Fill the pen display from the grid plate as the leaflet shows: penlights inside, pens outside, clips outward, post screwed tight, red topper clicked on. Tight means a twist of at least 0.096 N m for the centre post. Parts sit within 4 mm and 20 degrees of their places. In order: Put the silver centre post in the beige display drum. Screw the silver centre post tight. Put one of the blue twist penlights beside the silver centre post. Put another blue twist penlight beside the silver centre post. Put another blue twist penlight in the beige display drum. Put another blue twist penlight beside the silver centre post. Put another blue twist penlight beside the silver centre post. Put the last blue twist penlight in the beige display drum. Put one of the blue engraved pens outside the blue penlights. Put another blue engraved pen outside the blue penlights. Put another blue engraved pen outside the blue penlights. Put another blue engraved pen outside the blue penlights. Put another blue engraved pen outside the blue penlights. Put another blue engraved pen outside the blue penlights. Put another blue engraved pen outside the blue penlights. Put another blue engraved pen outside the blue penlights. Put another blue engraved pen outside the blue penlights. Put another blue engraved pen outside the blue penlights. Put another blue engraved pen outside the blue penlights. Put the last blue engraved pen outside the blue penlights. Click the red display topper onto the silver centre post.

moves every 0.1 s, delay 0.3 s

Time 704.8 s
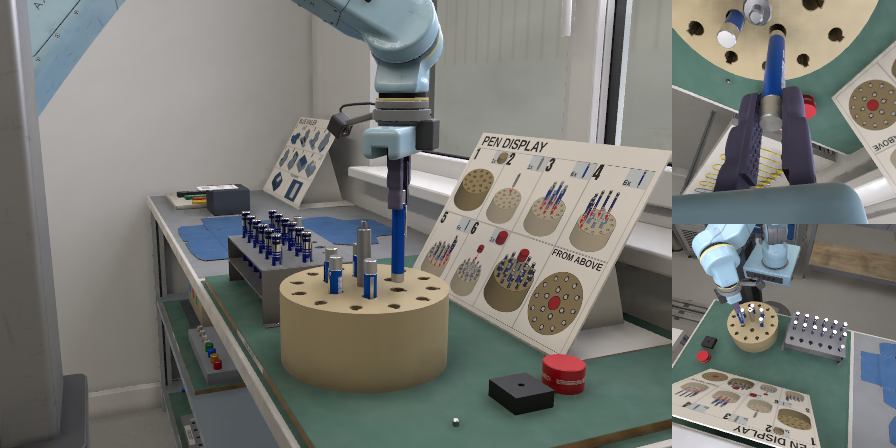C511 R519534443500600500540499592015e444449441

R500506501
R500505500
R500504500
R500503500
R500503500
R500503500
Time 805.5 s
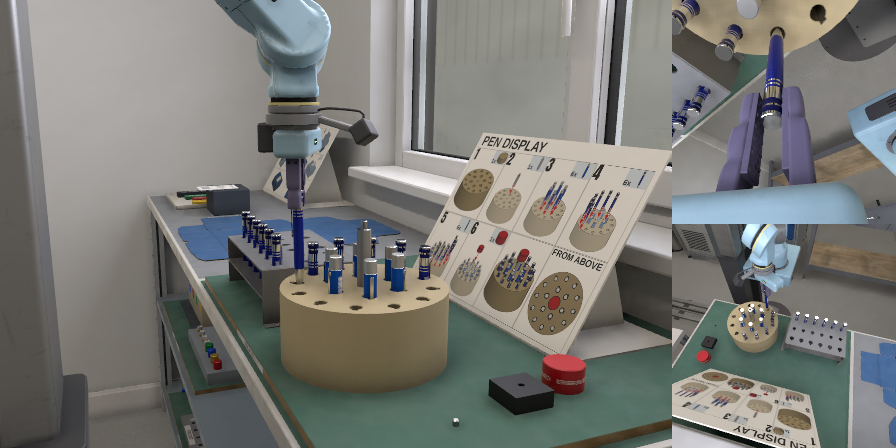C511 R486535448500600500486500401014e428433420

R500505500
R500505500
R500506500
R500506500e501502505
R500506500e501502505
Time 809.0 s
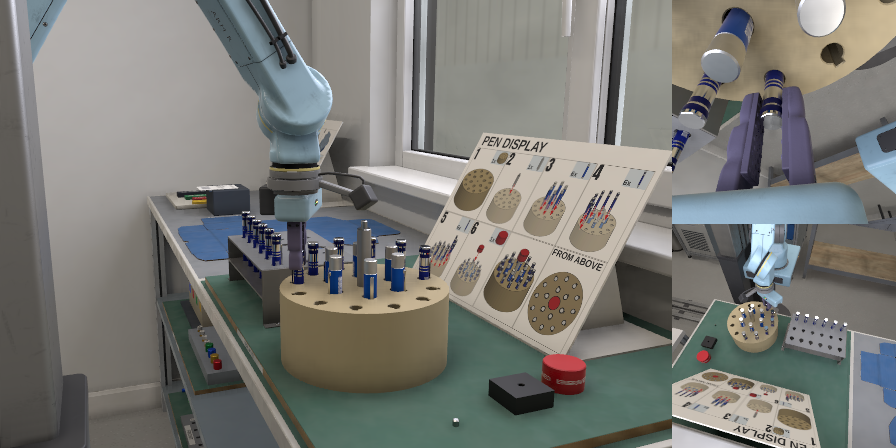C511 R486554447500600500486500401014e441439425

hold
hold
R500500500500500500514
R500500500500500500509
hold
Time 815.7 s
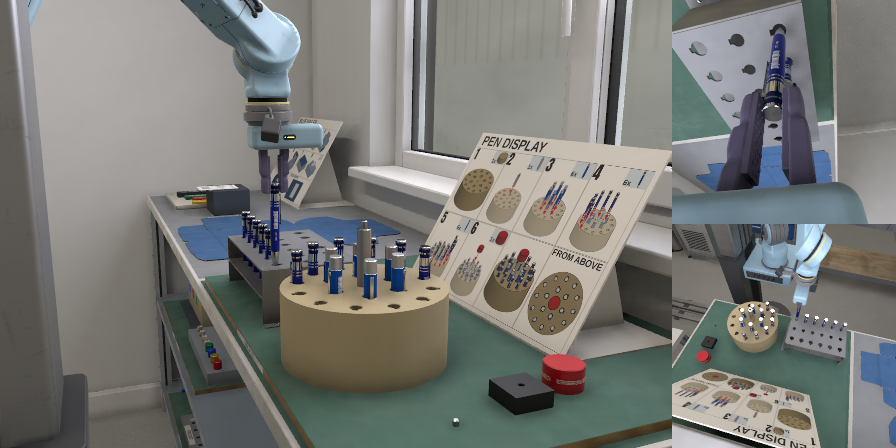C511 R475533481500600500407501464014e422438437

R504483488499524500500
R505493488499526500500
R504499488500526500500
R504501488500526500500
R504500488500526500500
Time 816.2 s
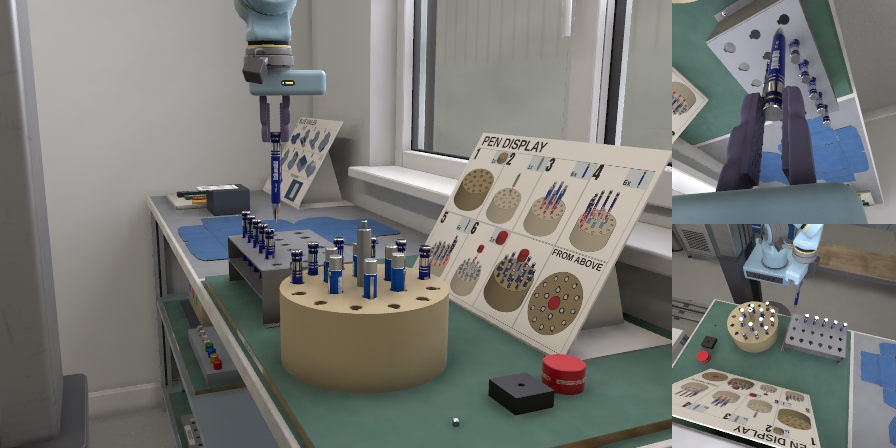C511 R476516477500600500400500492014e417433429

R505500488500525500500
R505500488500526500500
R504500488500526500500
R505500488500526500500
R505499488500526500500
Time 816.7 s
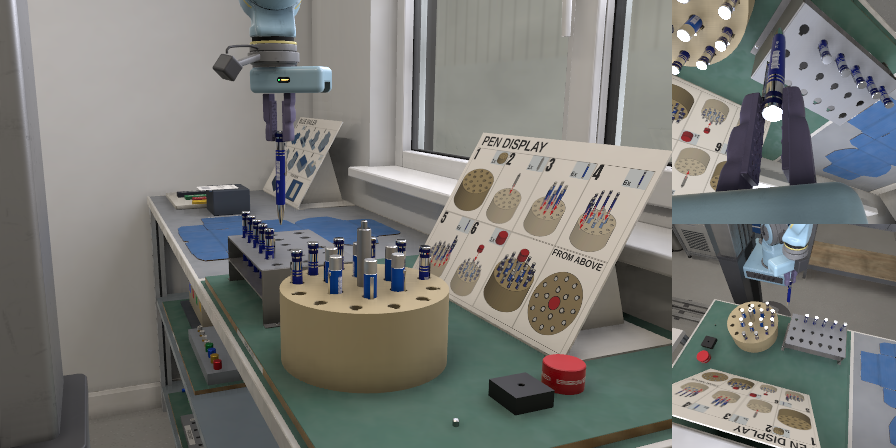C511 R478515471500600500408500540014e416433428

R505499488500525500500
R504500488500525500500
R504501488500526500500
R504500487500526500500
R504500488500525501500
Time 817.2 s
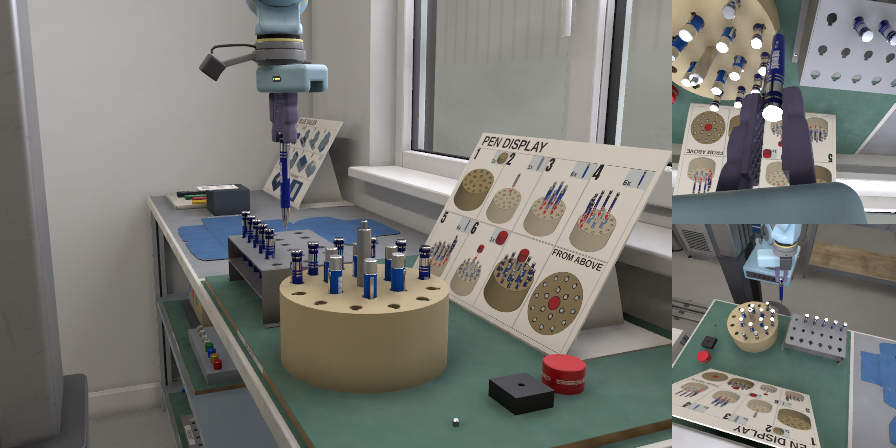C511 R481515464500600500439500579014e415432427

R505500488500526501500
R505500488499526500500
R504500487500526500500
R504500488500526500500
R505500488500526500500
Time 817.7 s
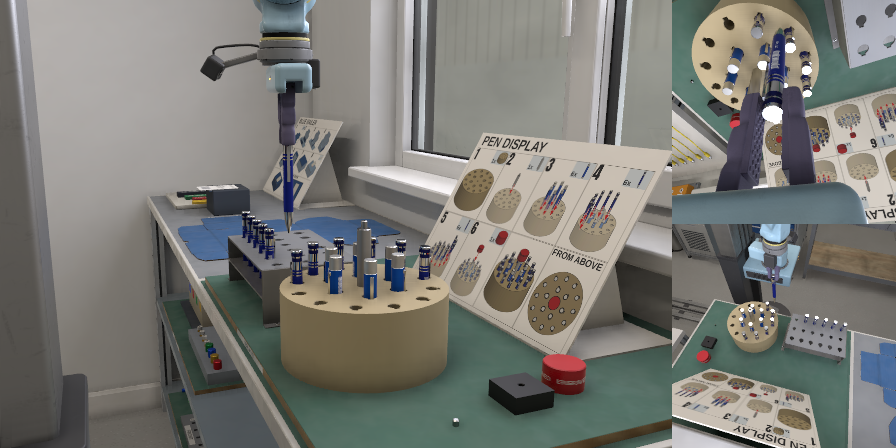C511 R483515457500600500484500599014e415432426

R505500488500525500500
R505500487500526500500
R505500488500526500500
R504500488500526500500
R504500487500525500500
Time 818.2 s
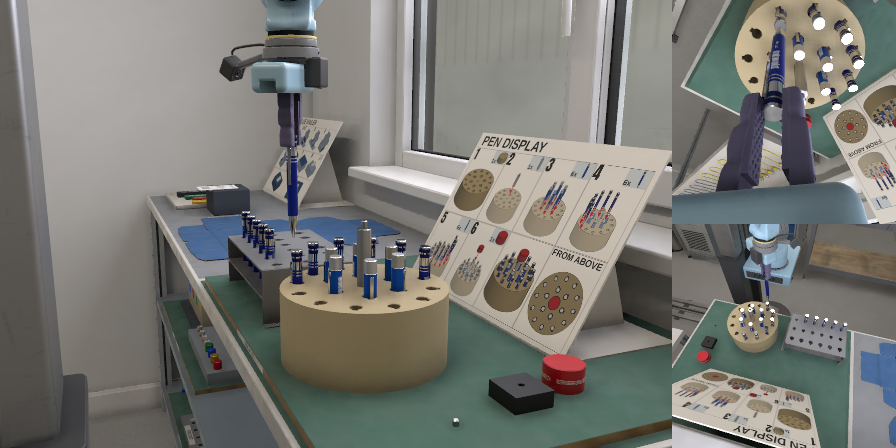C511 R486515450500600500533500594014e414432427

R504500487500526500500
R504501488500526500500
R504504488500525500500
R504516489500522500500e504508519
R504528492500517500500e508512524
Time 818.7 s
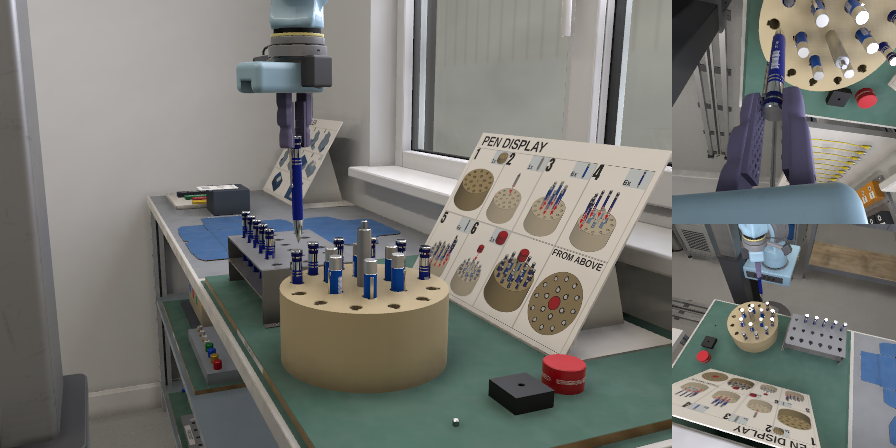C511 R488515443500600500574500567014e414433429

R502528496500510500500e509510518
R500520498
R499509499
hold
R500500500
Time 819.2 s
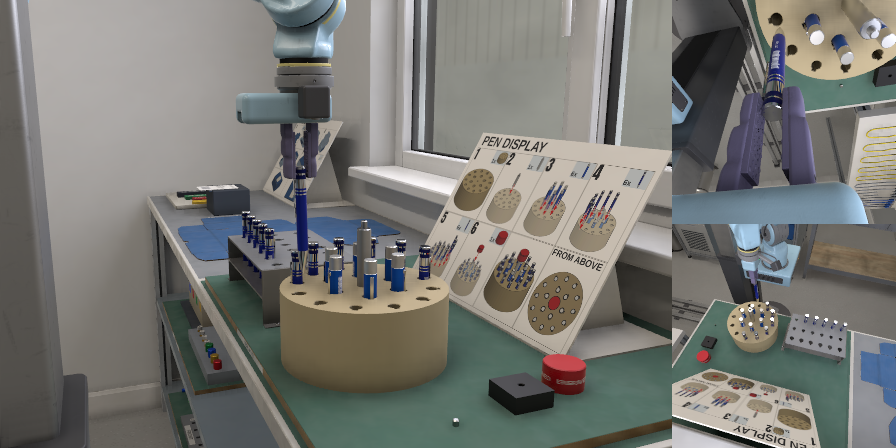C511 R490525439500600500593500537014e417437438

hold
hold
R500502501499500501500
R499504502
R499506502499500501500
R499506501500500501500
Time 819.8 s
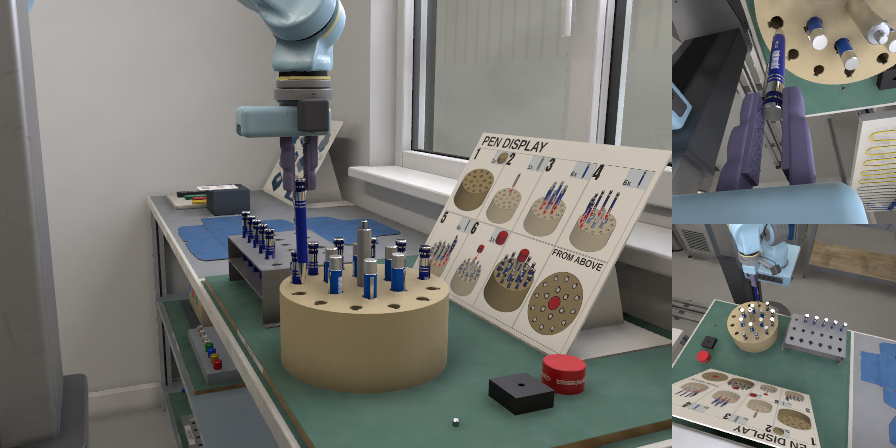C511 R490528438500600500593500537014e418438439

R501505500
R500505500
R500505500
R500506501
R500506500
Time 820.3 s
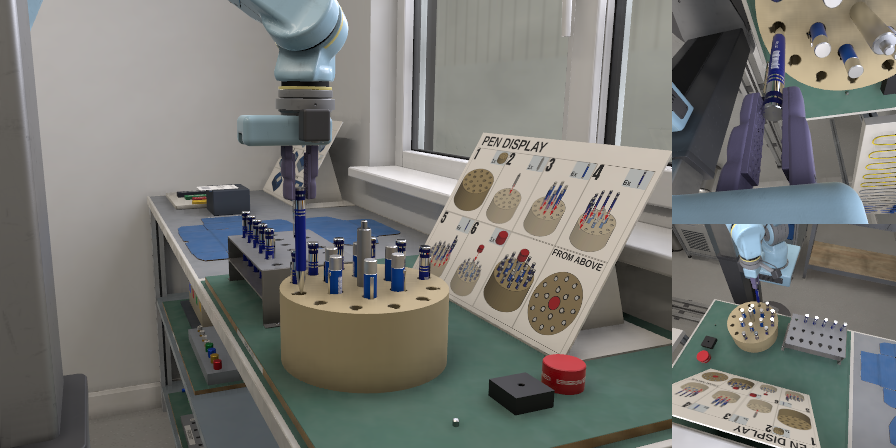C511 R490531439499600499593502537014e419439441

R500506499
R500505499
R500505500
R499506500
R500506500
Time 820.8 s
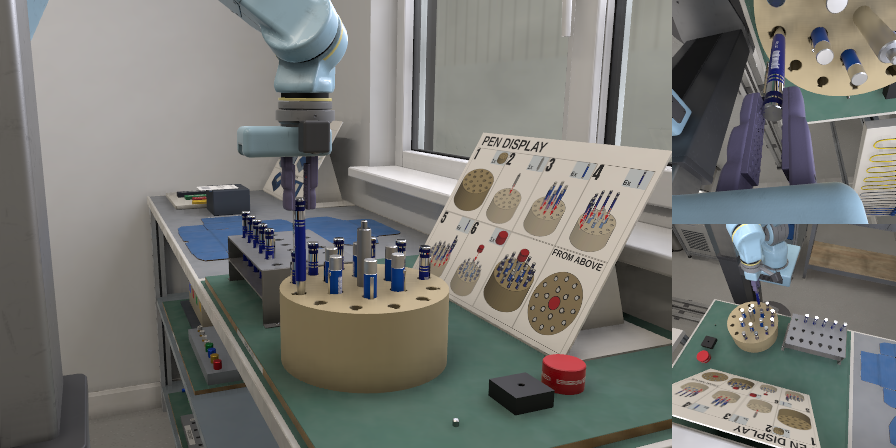C511 R490534439499600500593501537014e421440442

R500505500
R500505501
R500506501
R500506500
R500506500
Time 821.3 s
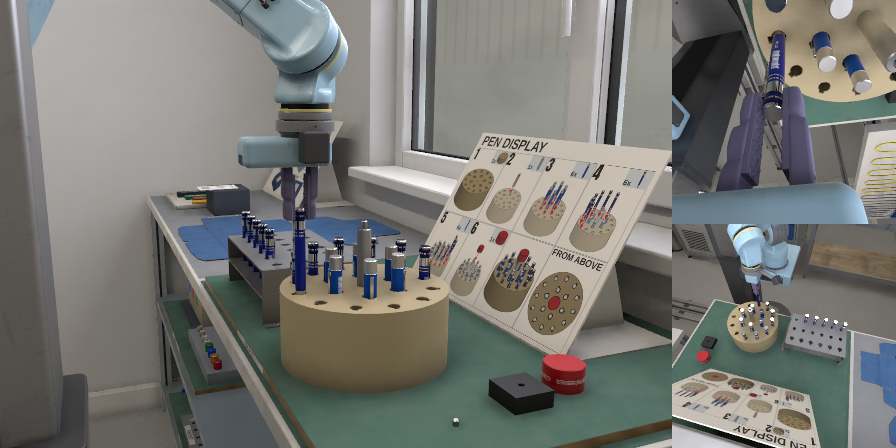C511 R489537439499600500593502537014e422441444

R500506500
R500506500
R500505500
R500505500
R500506500
